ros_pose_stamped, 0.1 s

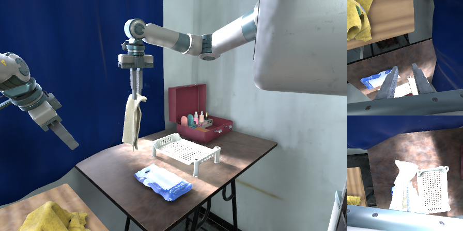R 626 -216 303, 7 -4 -100, -49 -87 0, 9. L 642 91 211, 9 -54 -84, 93 -25 26, 39. Base. Camera 70 454 461, 47 -84 -27, -87 -49 1
right_pose: {position: {x: 0.6261, y: -0.2165, z: 0.3032}, orientation: {x: 0.967, y: -0.253, z: 0.040, w: 0.012}}
right_gripper: {position: 0.0088}
left_pose: {position: {x: 0.6425, y: 0.0912, z: 0.2111}, orientation: {x: 0.781, y: 0.555, z: -0.126, w: 0.256}}
left_gripper: {position: 0.0389}
base: {forward: 0.0000, left: 0.0000, turn_left: 0.000}

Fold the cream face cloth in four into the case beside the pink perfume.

right_pose: {position: {x: 0.6044, y: -0.2625, z: 0.3083}, orientation: {x: 0.947, y: -0.320, z: 0.028, w: 0.010}}
right_gripper: {position: 0.0047}
left_pose: {position: {x: 0.6427, y: 0.0907, z: 0.2114}, orientation: {x: 0.781, y: 0.555, z: -0.125, w: 0.256}}
